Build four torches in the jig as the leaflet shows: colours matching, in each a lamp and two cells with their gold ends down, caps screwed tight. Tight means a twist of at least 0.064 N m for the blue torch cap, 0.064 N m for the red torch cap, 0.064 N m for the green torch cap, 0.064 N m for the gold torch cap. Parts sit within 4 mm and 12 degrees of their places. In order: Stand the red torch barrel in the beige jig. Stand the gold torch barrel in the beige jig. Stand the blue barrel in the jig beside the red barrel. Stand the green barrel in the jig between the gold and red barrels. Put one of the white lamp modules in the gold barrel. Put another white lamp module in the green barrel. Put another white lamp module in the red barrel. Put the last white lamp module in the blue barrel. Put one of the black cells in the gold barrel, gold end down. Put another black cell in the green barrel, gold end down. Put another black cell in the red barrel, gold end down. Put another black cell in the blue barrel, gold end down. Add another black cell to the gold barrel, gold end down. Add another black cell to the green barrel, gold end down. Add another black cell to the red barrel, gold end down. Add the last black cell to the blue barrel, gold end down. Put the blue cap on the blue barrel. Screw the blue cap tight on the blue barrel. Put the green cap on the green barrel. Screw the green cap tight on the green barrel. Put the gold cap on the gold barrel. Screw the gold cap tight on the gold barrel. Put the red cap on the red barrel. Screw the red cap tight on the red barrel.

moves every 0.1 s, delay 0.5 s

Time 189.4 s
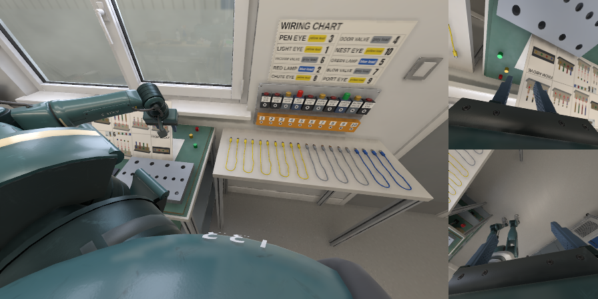C545 R624526250501600501579500439110e608490178 L444597385480586548403488479044e397543313 E538544

L510504518505475522500
L503505511504476523500
L493505505503477525500
L488502500502478525500
L489498497501480524500e555523503
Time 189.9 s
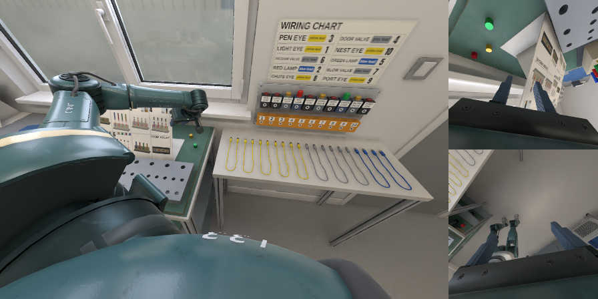C545 R624526250501600501579500439110e608490178 L450599398433565535432466434044e427540339 E538544

L494497497500487516500e539515500
Le517505500
hold
hold
hold
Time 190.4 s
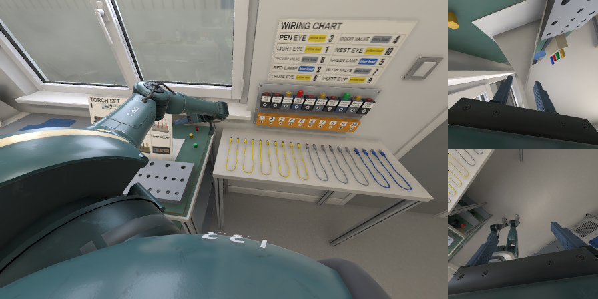C545 R624526250501600501579500439110e608490178 L447601400404528502484451415044e459551347 E538544

hold
L494501498
L488503496
L483504497
L482504499
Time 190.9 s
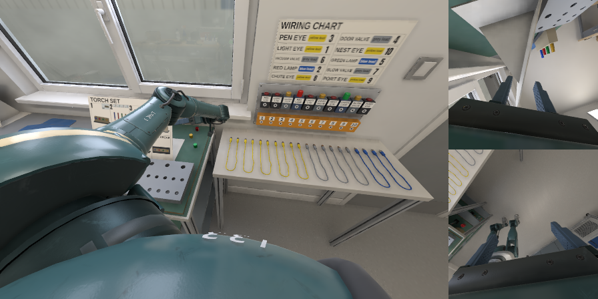C545 R624526250500600501579500439110e608490178 L447600400403522498490450414044e463552347 E538544

L484504499
L487503499
L493502500
hold
L500500500
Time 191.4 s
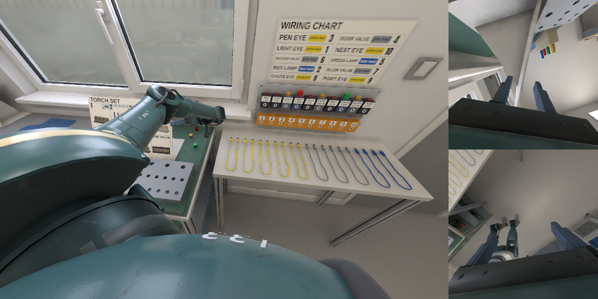C545 R624526250500600501579500439110e608490178 L441601399403522498490450414044e457551347 E538544

L500500500500500500460
L500500500500500500460
L500500500500500500461
hold
hold
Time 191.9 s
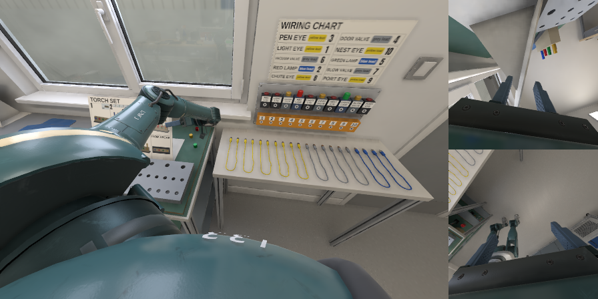C545 R624526250500600501579500439110e608490178 L437602399403523498490450414044e455551346 E538544

hold
hold
hold
hold
hold
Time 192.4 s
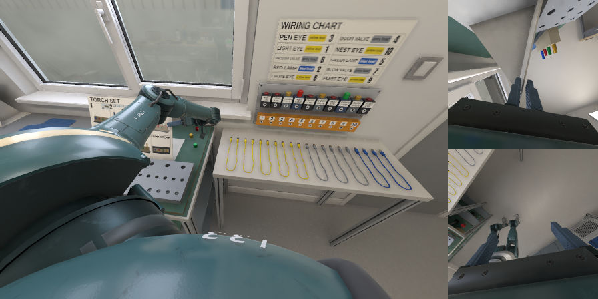C545 R624526250500600501579500439110e608490178 L437602399403523498490450414003e455551346 E538544

L490499502
L480498504
L475499505
L479501504
L487501502
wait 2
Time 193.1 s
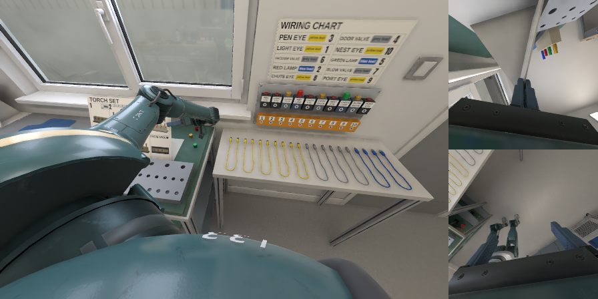C545 R624526250500600501579500439110e607490178 L434602399403523499489450414002e452550346 E538544

hold
L500500500500500500540
L500500500500500500540
L500500500500500500540
L500500500499500500532
hold
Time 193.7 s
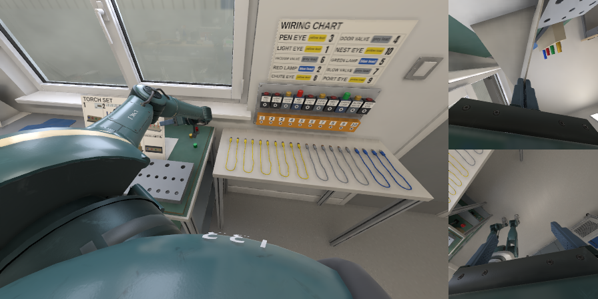C545 R624526250500600501579500439110e608490178 L428602401403523499490450414002e449550346 E538544

hold
hold
hold
L506499500
L517496500
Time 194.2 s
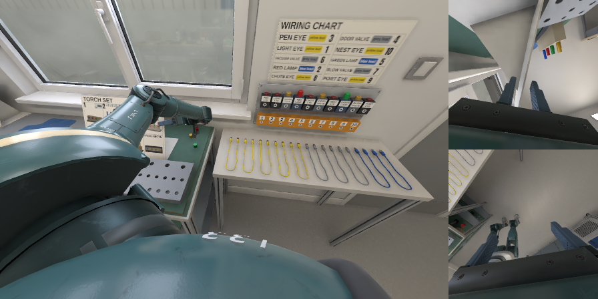C545 R624526250500600501579500439110e608490178 L428602401403523499489450414035e449550346 E538544

L524494501
L524494501
L518496500
hold
L502500500
hold
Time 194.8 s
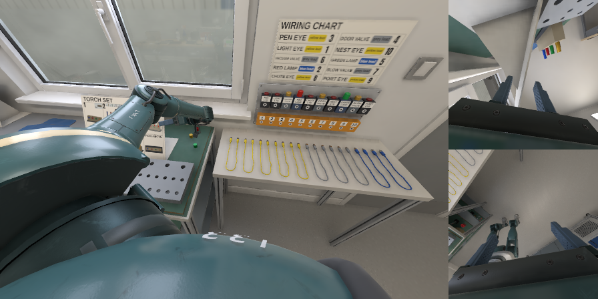C545 R624526250501600501579500439110e608490178 L432601401403523499489450414044e453550346 E538544

hold
L504504500502499490496
L508509501504499480500
L512513502505499474500
L515518502504500474500
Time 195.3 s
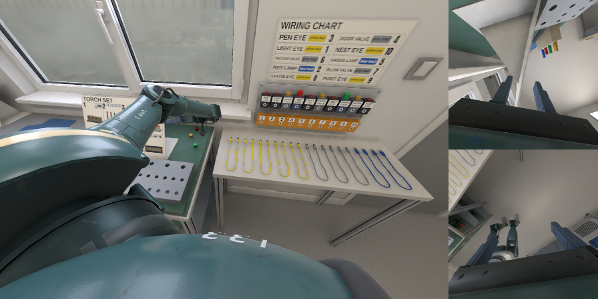C545 R624526250500600501579500439110e608490178 L438600401403523498490450414044e456550347 E538544

L518523503503501475500
L519527504502502475500
L519529504500503475500
L519529504500503475500
L519529504499504476500
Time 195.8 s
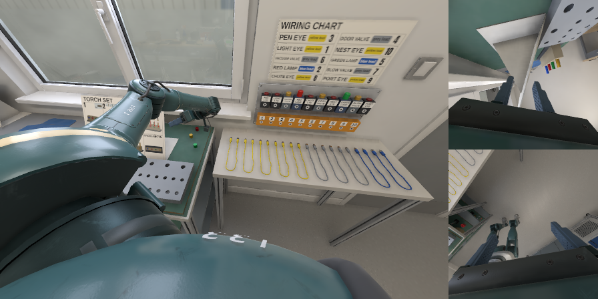C544 R624526250500600501579500439110e608490178 L442604401413549500478459412040e451547346 E538544

L519528504498506477500
L519528504498507477500
L517526503497507478500
L515523502496507478500
L512519502496508479500
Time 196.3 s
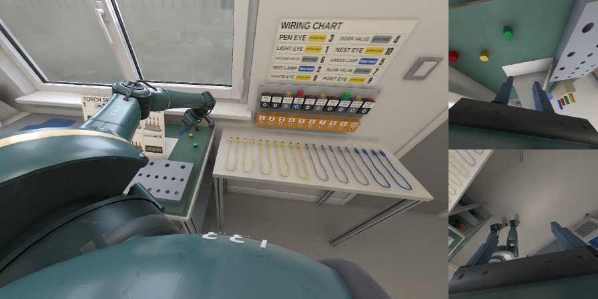C545 R624526250500600501579500439110e608490178 L453620404446584504457477413040e441547344 E538544

L509513501495509480500
L507508499495509482500
L503504499497506489500
hold
L501500500500500499500
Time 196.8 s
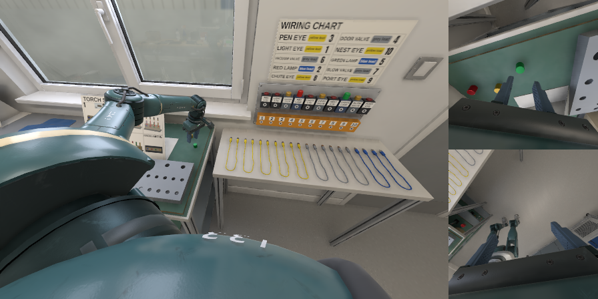C545 R624526250500600501579500439110e608490178 L461632405483598504440493420040e436552342 E538544

hold
hold
L499508501500494500500
L499515502500487500500
L499518501500484500500
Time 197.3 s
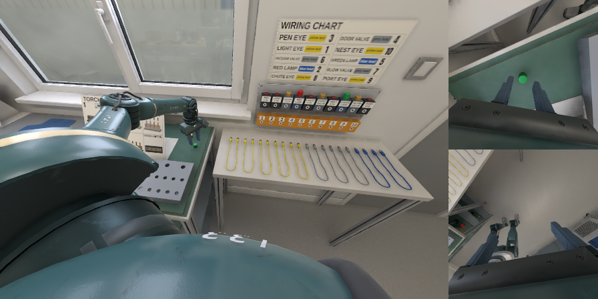C545 R624526250500600501579500439110e608490178 L463635405500600500432500426040e434553341 E538544

L499516500500485500500
L500510500500491500500
hold
hold
L500500500500500500476
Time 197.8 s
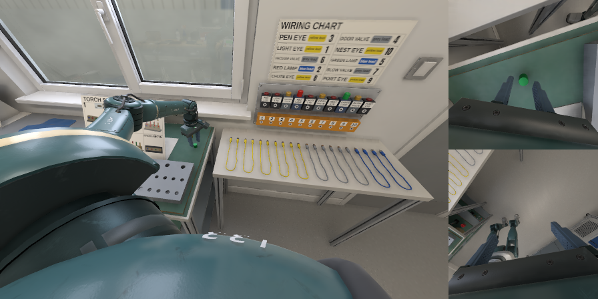C545 R624526250500600501579500439110e608490178 L463639406500600500444500417040e436556341 E538544

hold
hold
hold
hold
hold
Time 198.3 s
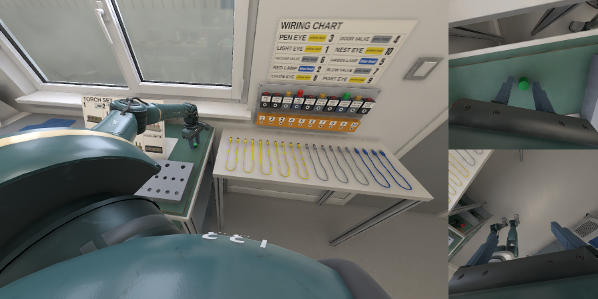C545 R624526250500600501579500439110e608490178 L463642406500600500451500413036e437557341 E538544

L500500500500500500495
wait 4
L501492497
L502483493
L503475482
L504472471
L501470464
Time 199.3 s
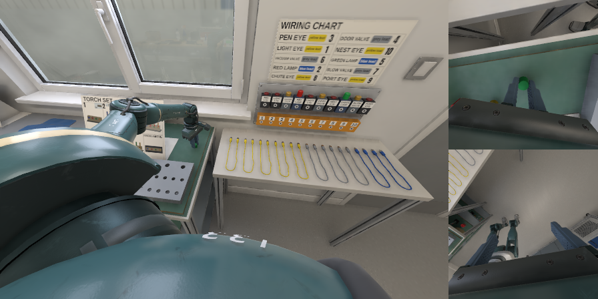C545 R624526250500600501579500439110e608490178 L463642406500600500451500413020e437557341 E538544

L497470462
L488471464
L478473467
L470477473
L467482480
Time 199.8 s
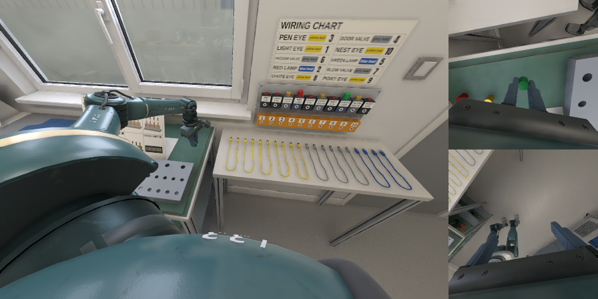C545 R624526250500600501579500439110e608490178 L464631397500600501451501413020e427551338 E538544

L472491487
L482500492
L492503496
hold
hold
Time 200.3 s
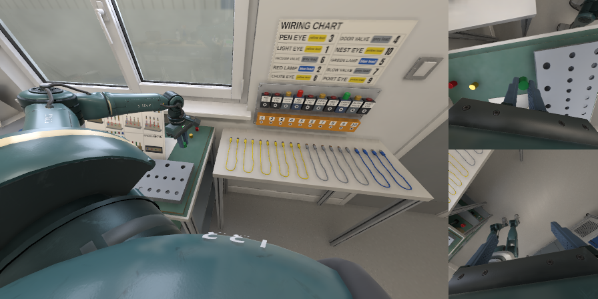C544 R624526250500600501579500439110e608490178 L454618381500600501451501413020e408543326 E538544

hold
B500501505
B499502518
L499500501 B498503536
B497505552
B497506561
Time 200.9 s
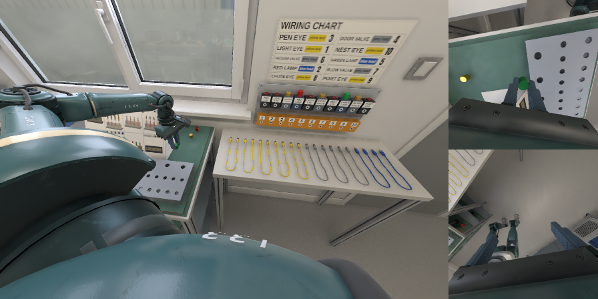C545 R624526250500600501579500439110e608490178 L448617377500600500451500413020e403541320 E538544

B497506562
B497505555
B498504543
B499502525
hold
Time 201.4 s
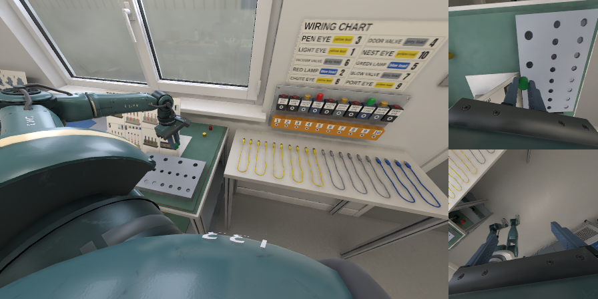C544 R624526250500600501579500439110e607490176 L448617378500600500451500413020e405541323 E538544

hold
hold
hold
hold
hold
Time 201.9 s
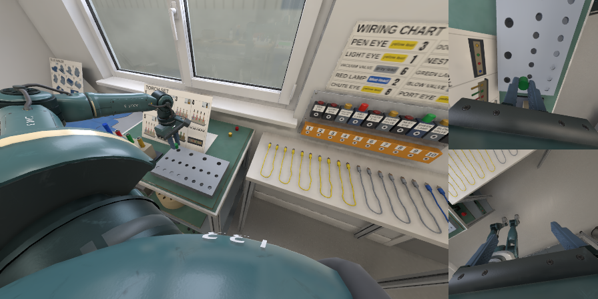C545 R624526250501600500579500439110e608490178 L448617378501600500451501413020e403541320 E538544

hold
L496491501500486500500
L489482503500473500500
L475476506500466500500
L462475508500466501500
L454478510500466500500
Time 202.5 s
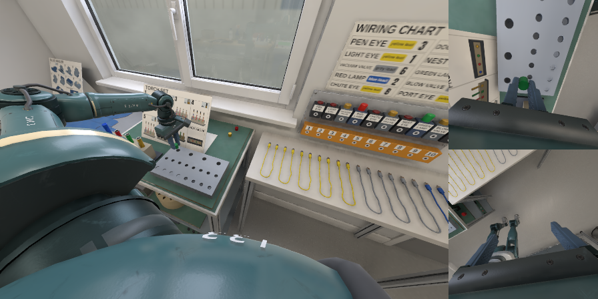C545 R624526250500600501579500439110e608490178 L448617378500600500451500413020e403541321 E538544

L451482511500466500500
L449486512500466501500
L448489511500467501500
L447491512500466501500
L447493512500466501500
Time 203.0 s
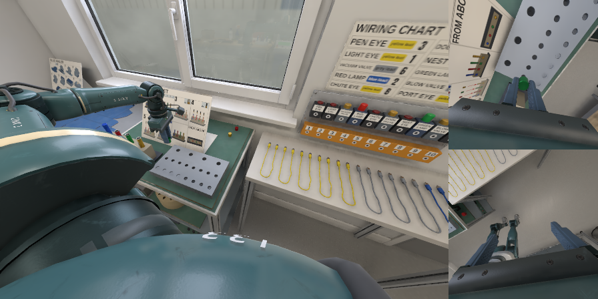C545 R624526250500600501579500439110e607490178 L438608380500600500493500400020e399540316 E538544

L449496512500466501500
L452500511500466501500
L463504508501466501500
L477507505501469501500
L490505503500481501500
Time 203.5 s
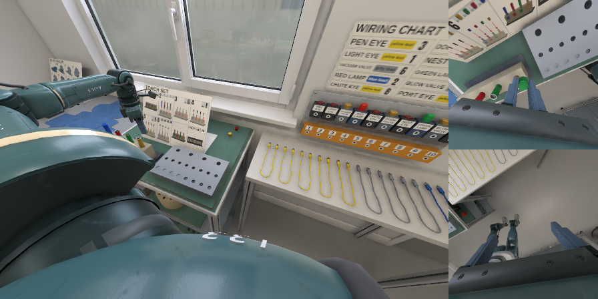C545 R624526250500600501579500439110e608490178 L409600386500600500557500418020e397538312 E538544

L497502501500493500500
hold
hold
L499506500
L498511501
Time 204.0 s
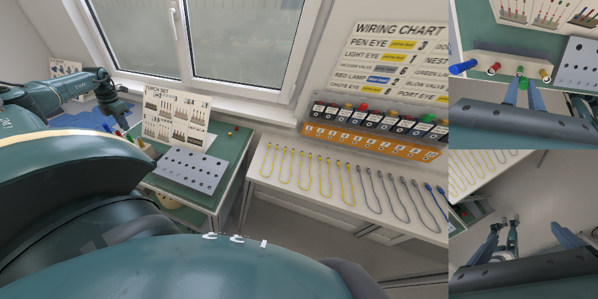C545 R624526250500600501579500439110e608490178 L390602390500600500593500463020e399539316 E538544

L498513500
L499511500
L499509500
L500506500
L500503500
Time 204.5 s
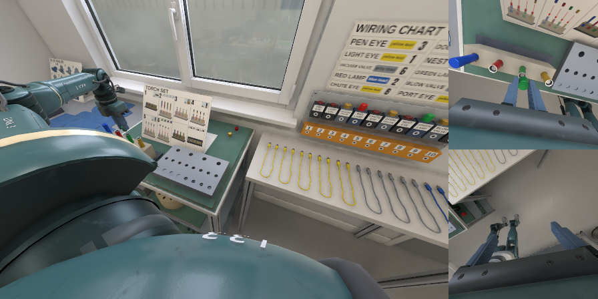C544 R624526250500600501579500439110e608490178 L389603390500600500594500465020e399539316 E538544

hold
hold
L501503500500522500500
L501503500499544500500
L500503500499555500500
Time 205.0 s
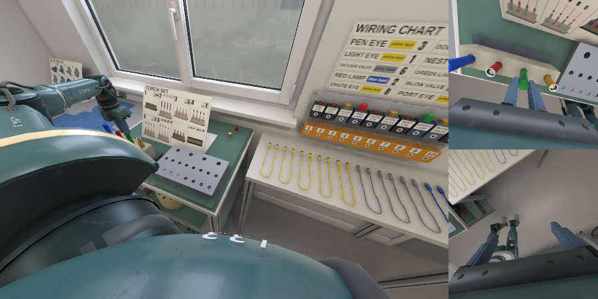C544 R624526250500600501579500439110e607490179 L388607390500600500594500465020e400539317 E538544

L500503500499556500500
L500503500499556500500
L500503500499556500500
L500503500499557499500
L500503500499557499500
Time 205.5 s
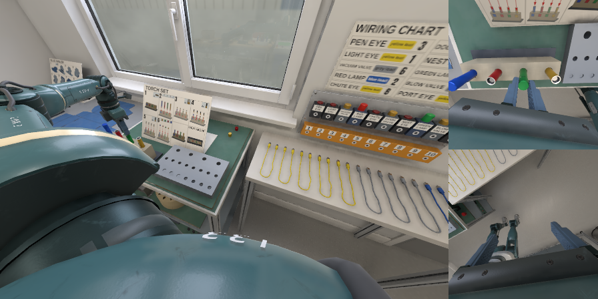C544 R624526250500600501579500439110e607490179 L388607390500600500566500425020e400539317 E538544

L500503500499556500500
L501503499499556500500
Re500500500 L500503499499557500500e499504499
L500503499499557500500
L500503500499558500500
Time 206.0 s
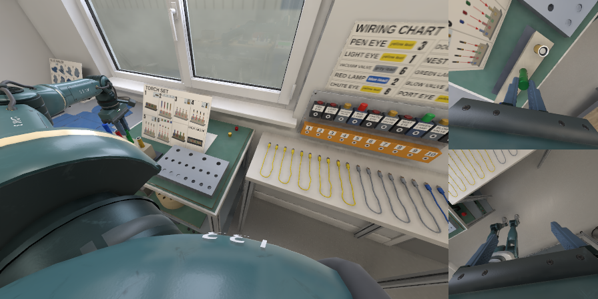C544 R624526250500600501579500439110e607490179 L388607390500600500473500404020e400539317 E538544

L500503500499558500500
L500503499499556500500
L500503499499556500500
L500502499499556499500
L499502499499556499500
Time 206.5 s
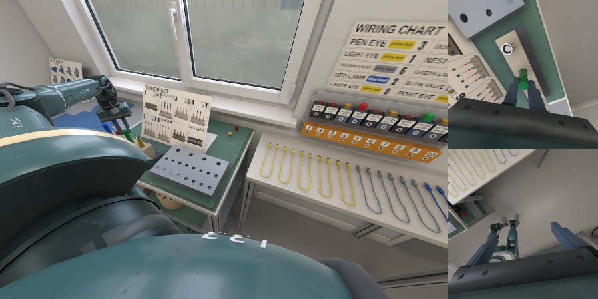C544 R624526250500600501579500439110e607490179 L389607390500600500404500471020e399540317 E538544

L499502499499556500500
L500502499499556500500
L500502499499557500500
L499502500499556500500
L499502500499556500500
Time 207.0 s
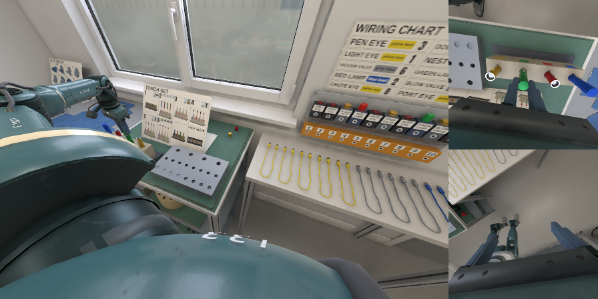C544 R624526250500600501579500439110e607490178 L389608390500600501417500556020e399540317 E538544

L499502500499556500500
L499502499499557500500
L499502500499556500500
L500502500499556500500
L500502500499553500500
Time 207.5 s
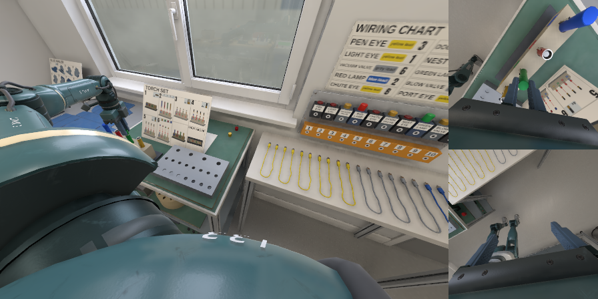C544 R624526250500600501579500439110e607490179 L389608390500600501512499599020e399540317 E538544

L500502500500534500500
L500502500500514500500
hold
L500502500
L500500500500500500500
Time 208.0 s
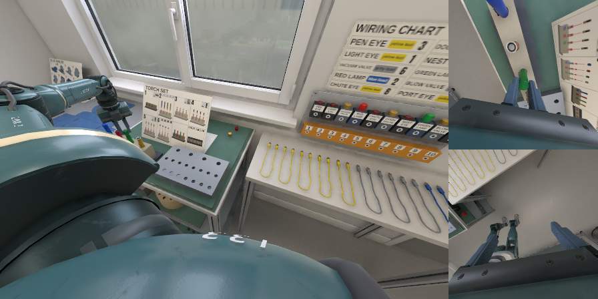C544 R624526250500600501579500439110e607490179 L389608390500600500585500553020e400539317 E538544

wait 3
L500501500500500500510
L500501500500500500509
hold
hold
L500500500500499500500
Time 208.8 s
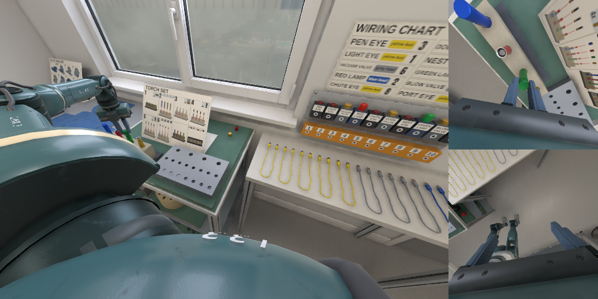C545 R624526250500600501579500439110e608490178 L389608390501600500594499534020e400539317 E538544

L500500500500482501500
L500501500500460501500
L500501500500447500500
L500501500500443500500
L500500500500443500500
L500500500500443501500
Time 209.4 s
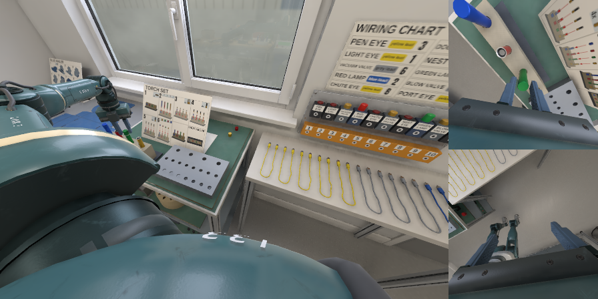C545 R624526250500600501579500439110e608490178 L389608390500600500593499536029e400539317 E538544

L500500500500443501500
L501500500501443500500
L500500500501443500500
L500500500500443500500
L500500500500443500500
